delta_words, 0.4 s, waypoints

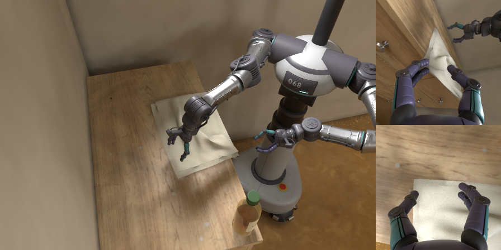R -31 844 567, -37 91 -20, -50 -1 87, 59, tips 0 -36 96, 8 34 97, -8 35 97. L 231 850 598, -96 24 -15, -29 -82 49, 26, tips 0 19 96, 8 -19 97, -8 -18 97. Camera 1790, 0 78 62, 100 0 0

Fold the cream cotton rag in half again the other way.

R left 16 down 22 away 9 tipaway 1 ccw 7 open 9t500496500i500504500m500504500 Lt500500500i500499500m500500500
